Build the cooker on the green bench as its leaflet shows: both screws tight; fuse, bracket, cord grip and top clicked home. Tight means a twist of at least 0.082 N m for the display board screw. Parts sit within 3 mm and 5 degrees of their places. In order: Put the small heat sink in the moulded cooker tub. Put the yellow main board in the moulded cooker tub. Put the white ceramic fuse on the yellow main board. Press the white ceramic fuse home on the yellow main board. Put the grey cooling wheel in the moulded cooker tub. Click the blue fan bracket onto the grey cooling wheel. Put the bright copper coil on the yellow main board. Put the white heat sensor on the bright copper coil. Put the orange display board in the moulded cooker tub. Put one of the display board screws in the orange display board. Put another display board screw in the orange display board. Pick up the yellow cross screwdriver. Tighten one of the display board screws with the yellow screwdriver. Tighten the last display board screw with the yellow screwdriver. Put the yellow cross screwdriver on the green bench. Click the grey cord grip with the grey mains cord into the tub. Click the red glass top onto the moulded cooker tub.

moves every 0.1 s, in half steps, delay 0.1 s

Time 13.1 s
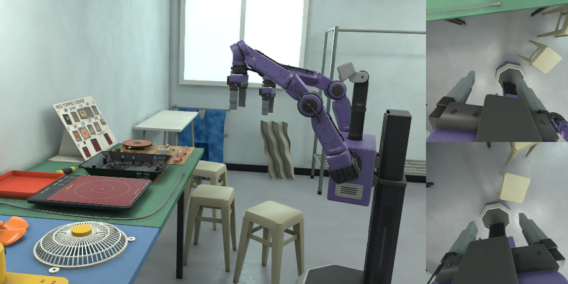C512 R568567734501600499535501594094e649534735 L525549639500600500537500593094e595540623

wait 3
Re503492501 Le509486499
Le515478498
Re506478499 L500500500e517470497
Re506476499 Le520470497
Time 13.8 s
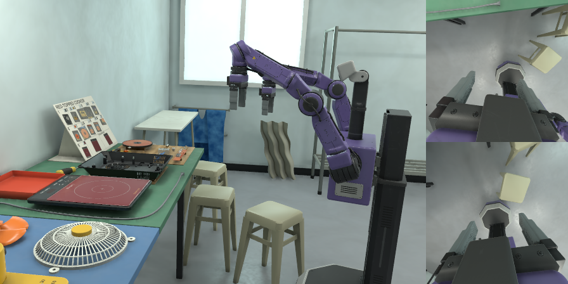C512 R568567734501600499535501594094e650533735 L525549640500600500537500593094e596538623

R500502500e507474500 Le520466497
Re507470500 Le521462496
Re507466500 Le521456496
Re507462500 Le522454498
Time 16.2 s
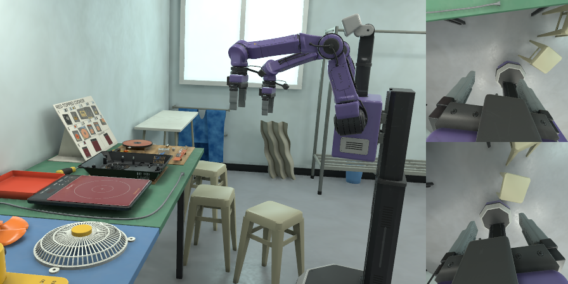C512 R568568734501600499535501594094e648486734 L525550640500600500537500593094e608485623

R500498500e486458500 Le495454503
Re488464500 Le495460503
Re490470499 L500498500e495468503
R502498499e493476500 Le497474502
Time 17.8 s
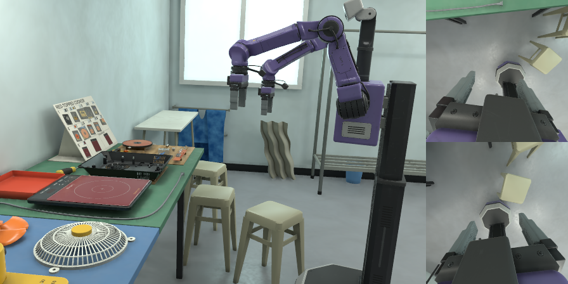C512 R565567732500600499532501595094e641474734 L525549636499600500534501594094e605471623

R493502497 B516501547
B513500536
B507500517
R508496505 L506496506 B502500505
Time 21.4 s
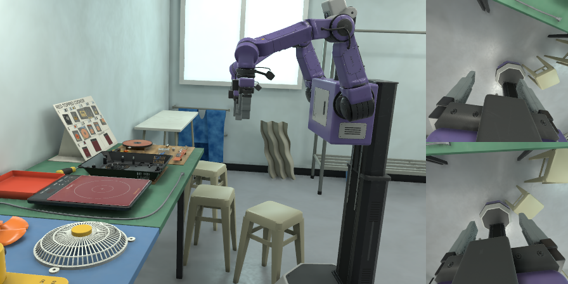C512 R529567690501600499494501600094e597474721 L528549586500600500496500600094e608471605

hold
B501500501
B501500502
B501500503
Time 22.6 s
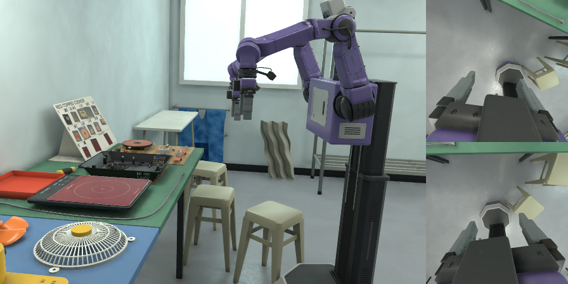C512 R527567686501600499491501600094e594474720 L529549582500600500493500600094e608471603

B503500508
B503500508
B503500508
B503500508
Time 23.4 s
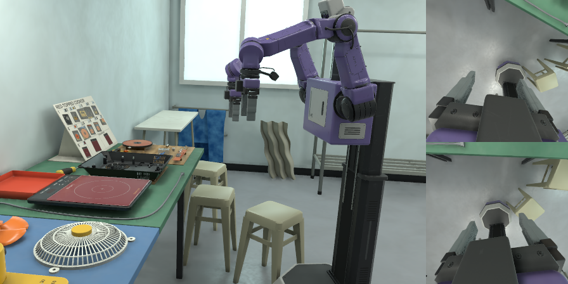C512 R524567680501600499486501599094e590474717 L531549577500600500488500599094e609471601

B503500509
B499500498
hold
hold
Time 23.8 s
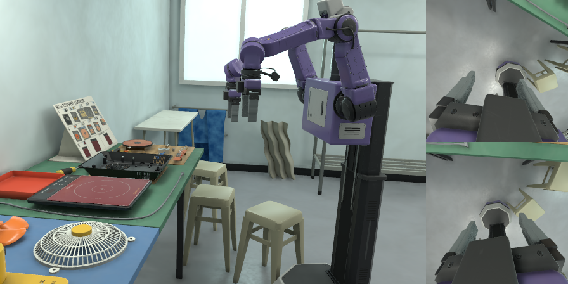C512 R523568679501600500485501599094e588474716 L531550575500600500487500599094e610471601

hold
hold
hold
hold
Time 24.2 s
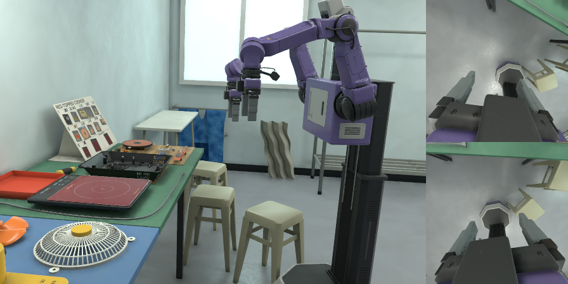C512 R523567680501600499485501599094e589474716 L531549576500600500487500599094e610471601

hold
hold
hold
hold
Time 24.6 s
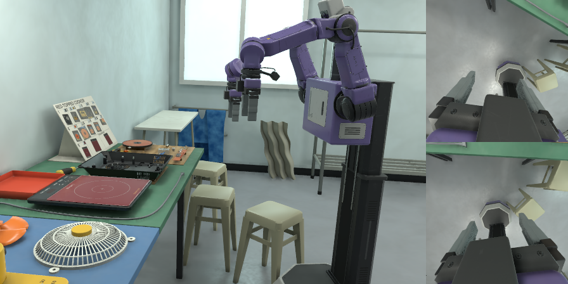C512 R524567680501600499485501599094e589474716 L532549576500600500487500599094e610471601

hold
hold
hold
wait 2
B499500497
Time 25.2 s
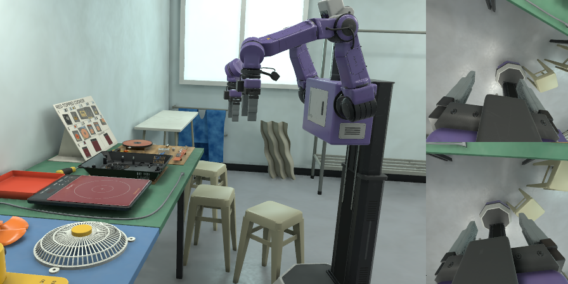C512 R523567680501600499485501599094e589474716 L532549576500600500487500599094e610471601

B498500493
B497500490
B497500492
B501500504
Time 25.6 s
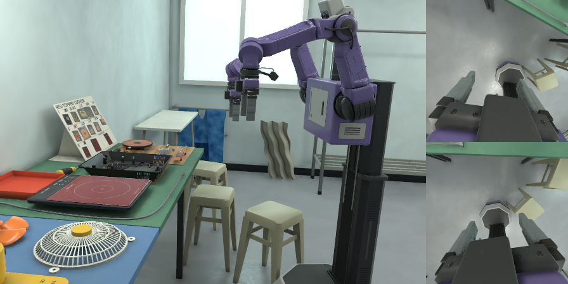C512 R524567681501600499487501599094e590474717 L531549578500600500489500599094e609471602

B501500518
B500500531
L501502494 B498500538
R505498497 B498500534
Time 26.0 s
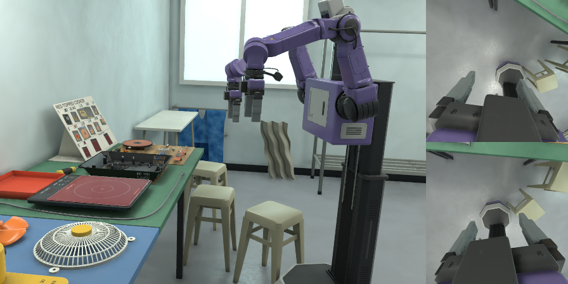C512 R524568675501600499481501598094e589474715 L536550572500600500483500599094e612471600

R504498500 B499500518
R500500504 L499498506 B500500505
R494502506 L494500506
B500500501
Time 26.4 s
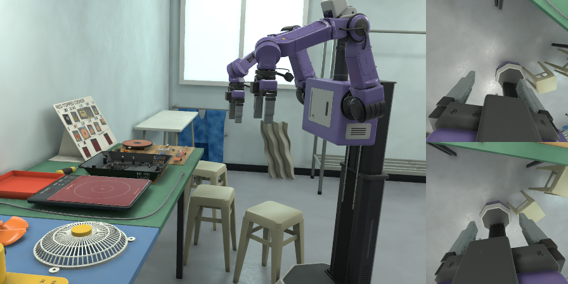C512 R525567669501600500476501597094e586474711 L542549566500600500478500598094e617471598

B500500503
B500500505
B500500506
B499500507
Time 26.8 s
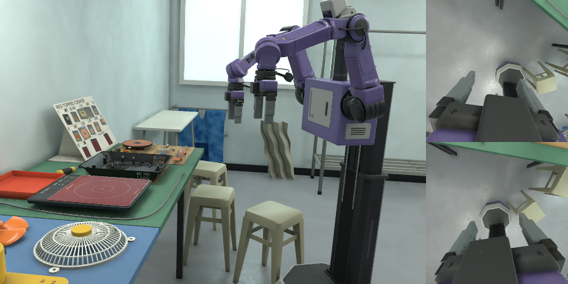C512 R524567668501600500476501597094e586474711 L543549565500600500478500598094e618471598

B499500508
B500500509
B500500509
B499500510
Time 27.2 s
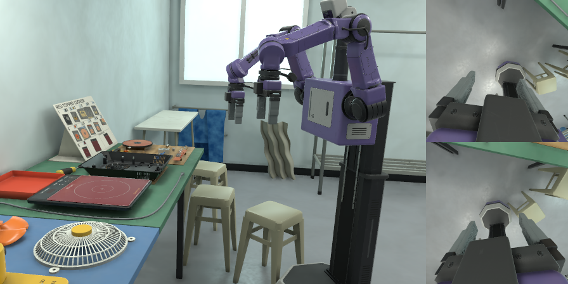C512 R525567665501600499473501596094e585474709 L546549563500600500475500597094e620471598

B499500511
B500500512
B500500513
B499500514
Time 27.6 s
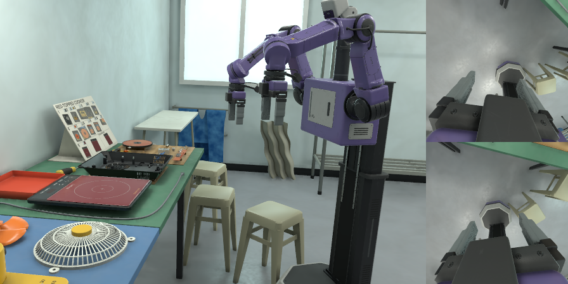C512 R525567661501600500470501595094e584474707 L550549560500600500472500596094e622471597

B499500514
B499500515
B499500516
B499500516
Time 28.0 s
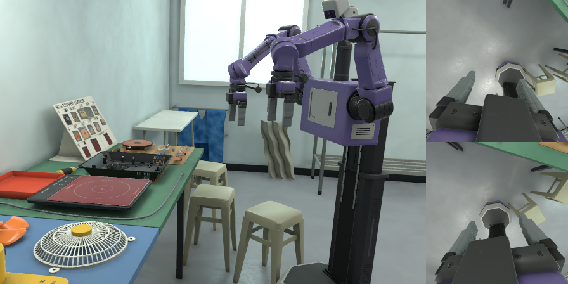C512 R526567656501600500466501594094e583474705 L555549555500600500468500595094e626471596

B499500516
B499500517
B500500517
B500500517
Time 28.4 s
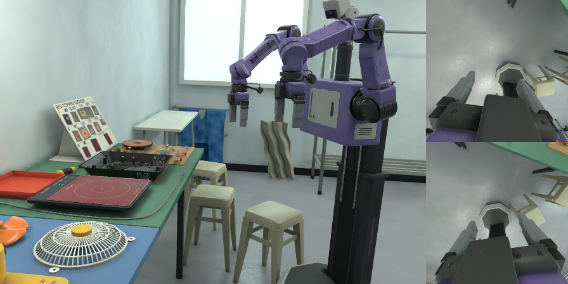C512 R528567650501600500461501592094e582474702 L561549551500600500463500593094e630471595

B499500518
B499500518
B499500518
B499500518
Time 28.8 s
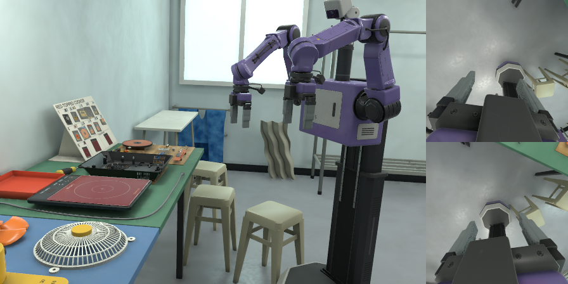C512 R529567644501600500456501590094e581474698 L568549547500600500458500591094e634471594

B499500519
B499500519
B499500518
B499500517
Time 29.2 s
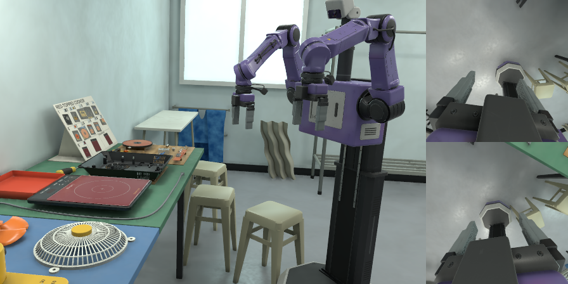C512 R531567637501600500451501587094e580474695 L576549543500600500453500588094e639471594

B499500517
B499500518
B499500517
B499500517
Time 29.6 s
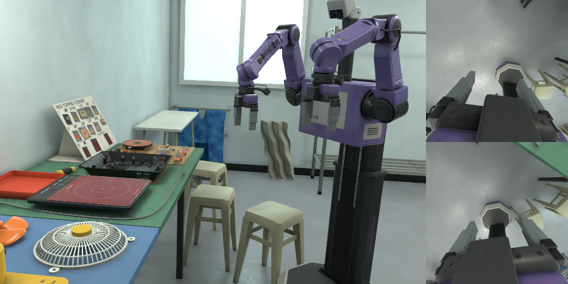C512 R534567631501600500447501585094e579474691 L583549540500600500449500586094e644471594

B499500516
B500500516
B500500515
B499500514
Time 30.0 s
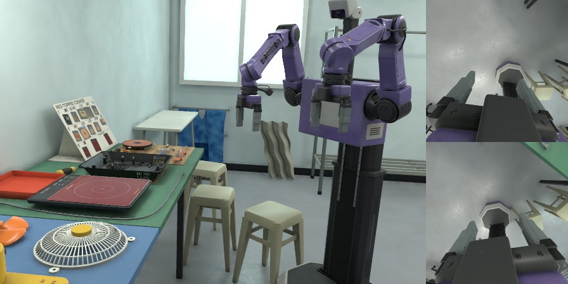C512 R536567626501600500443501582094e578474688 L590549537500600500445500583094e648471594

B499500514
B499500513
B499500512
B500500511
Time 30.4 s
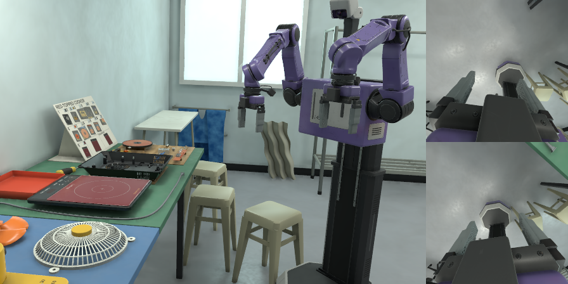C512 R538567622501600500439501580094e578474686 L595549535500600500441500581094e651471594

B500500511
B500500510
B499500509
B499500508
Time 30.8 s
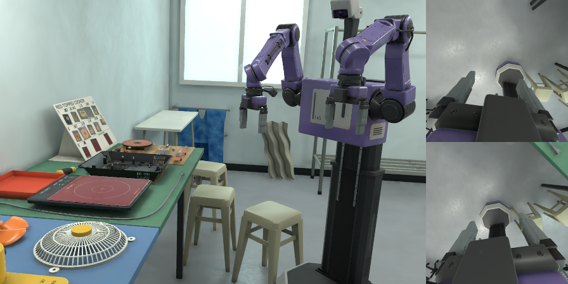C512 R540567619501600500437501578094e578474683 L599549533500600500439500579094e654471595

B500500507
B500500505
B500500504
B500500504
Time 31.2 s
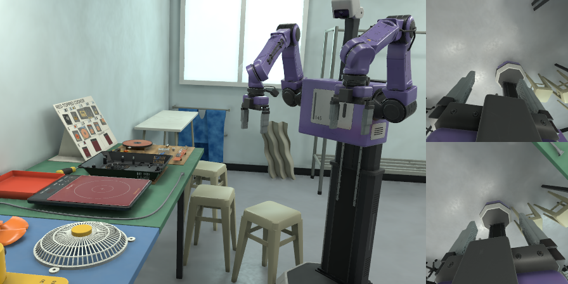C512 R541567616501600500435501576094e578474682 L603549532500600500437500578094e656471595

hold
B499500502
hold
B500500501
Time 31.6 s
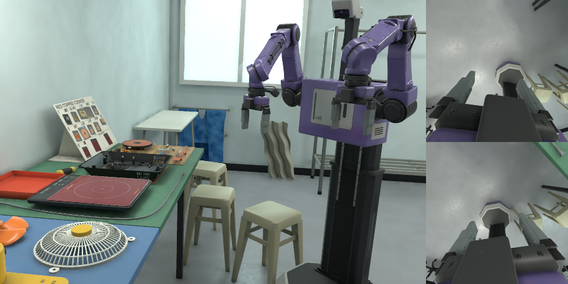C512 R542567616501600500435501576094e578474681 L604549532500600500437500577094e656471595

B500500503
B500500506
B500500509
B500500511
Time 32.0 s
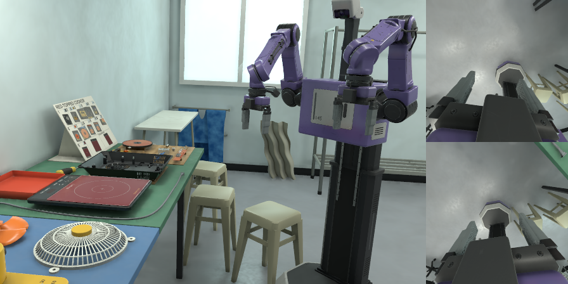C512 R542567614501600500434501575094e578474681 L605549532500600500436500577094e657471595

B499500512
B499500514
B499500515
B499500516
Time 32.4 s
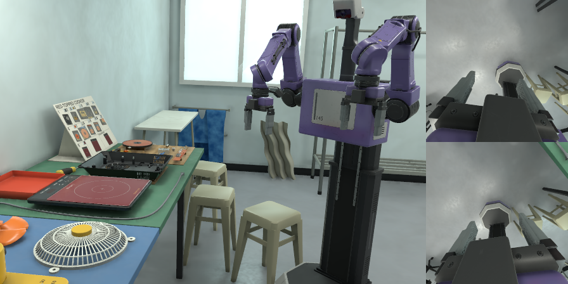C512 R545567611501600500431501572094e578474678 L611549530500600500433500574094e660471596

B499500517
B499500518
B499500517
B499500516
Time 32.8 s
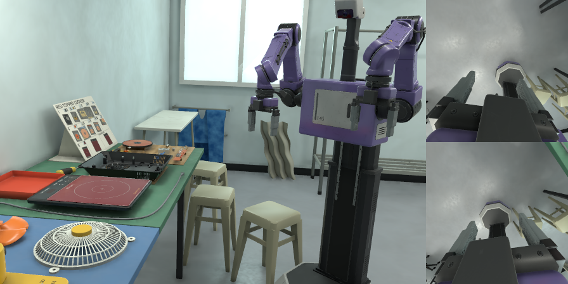C512 R549567606501600500427501569094e578474675 L619549529500600500429500571094e664471596

B500500516
B500500515
B499500513
B499500511
